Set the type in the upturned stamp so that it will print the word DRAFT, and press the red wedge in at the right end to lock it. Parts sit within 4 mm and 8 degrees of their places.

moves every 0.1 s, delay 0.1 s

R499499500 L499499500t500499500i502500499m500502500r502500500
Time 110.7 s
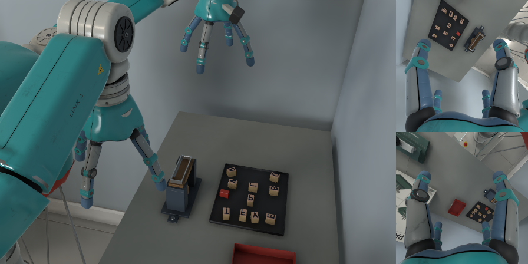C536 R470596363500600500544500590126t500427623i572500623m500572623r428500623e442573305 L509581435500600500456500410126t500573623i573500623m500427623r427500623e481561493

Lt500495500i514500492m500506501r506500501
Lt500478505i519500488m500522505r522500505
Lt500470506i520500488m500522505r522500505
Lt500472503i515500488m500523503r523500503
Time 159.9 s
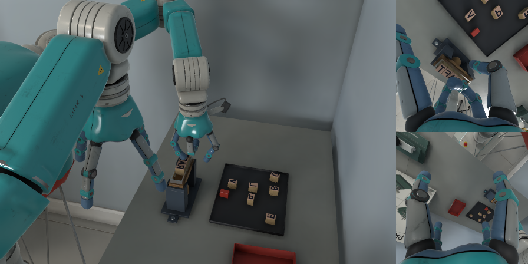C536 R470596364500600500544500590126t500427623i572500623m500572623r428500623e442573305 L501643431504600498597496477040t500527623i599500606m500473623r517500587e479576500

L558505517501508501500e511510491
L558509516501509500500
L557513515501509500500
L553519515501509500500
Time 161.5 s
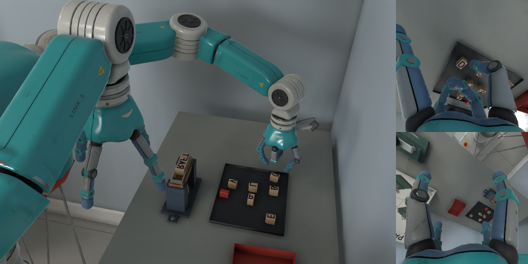C536 R470596363500600500544500590126t500427623i572500623m500572623r428500623e442573305 L551662445500600500587500451040t500527623i599500606m500473623r517500587e492592485

L499510501
L499512501
L499512500
L499511500
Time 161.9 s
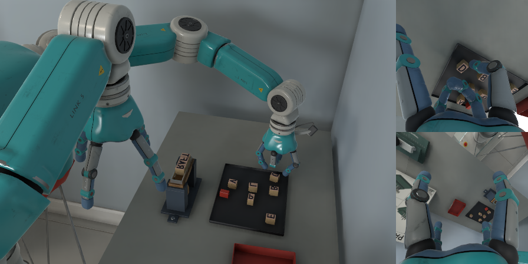C536 R470596363500600500544500590126t500427623i572500623m500572623r428500623e442573305 L551666445500600500587500451040t500527623i599500606m500473623r517500587e493594485

L499508501501499500500
L499504501
L499500500500500500500
hold
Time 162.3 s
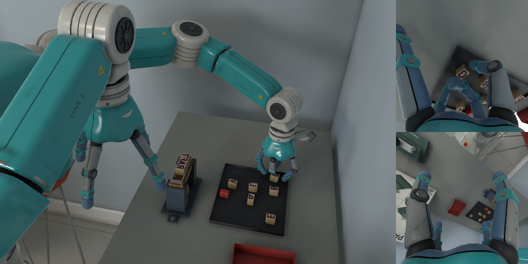C536 R470596363500600500544500590126t500427623i572500623m500572623r428500623e442573305 L551671445500600500587500451040t500527623i599500606m500473623r517500587e493596484

hold
Lt500488500m500511500
hold
Lm500510500
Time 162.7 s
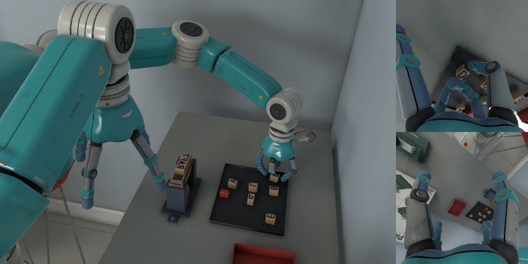C536 R470596363500600500544500590126t500427623i572500623m500572623r428500623e442573305 L551671445500600500587500451030t500521623i599500606m500477624r517500587e493596484

hold
Lm500504499
Lt500498500m500506498
Lt500497499m500508497
Lt500496499m500509496
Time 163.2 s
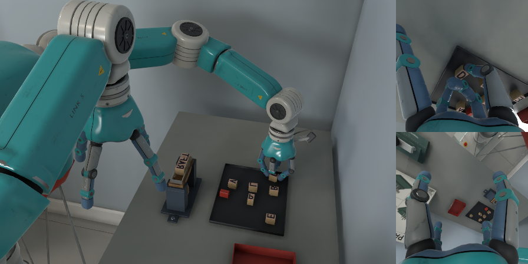C536 R470596363500600500544500590126t500427623i572500623m500572623r428500623e442573305 L551671445500600500587500451019t500516624i599500606m500483624r517500587e493596484

Lt500495498m500510496
Lt500494497m500510495
hold
hold
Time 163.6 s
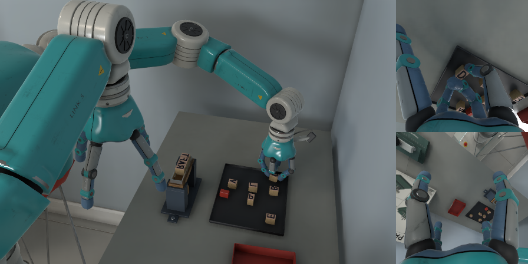C536 R470596363500600500544500590126t500427623i572500623m500572623r428500623e442573305 L551671445500600500587500451018t500516624i599500606m500485623r517500587e493596484

L499495500
L499490500
L499481500
L497474500500501500500
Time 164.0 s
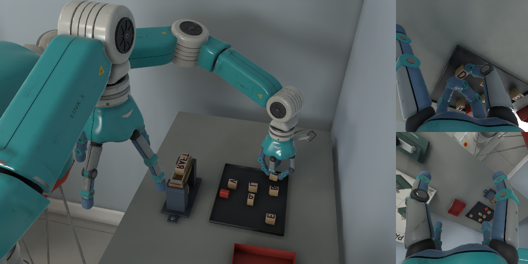C536 R470596363500600500544500590126t500427623i572500623m500572623r428500623e442573305 L551669445500600500587500451018t500516624i599500606m500485623r517500587e493595484

L489468497500507500500
L479465494500516500500
L471468492500532501500
L465472490500545501500
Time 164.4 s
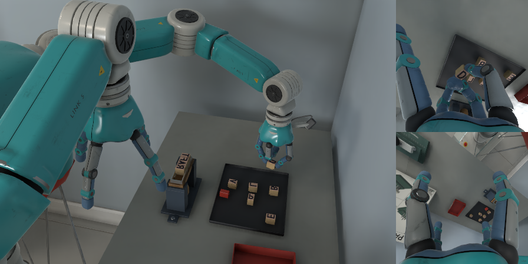C536 R470596363500600500544500590126t500427623i572500623m500572623r428500623e442573305 L546657444500600500581500441018t500516624i599500606m500485623r517500587e490589488

L463477488500551501500
L462480487500552501500
L461483486499552502500
L460485486499552502500e493487506
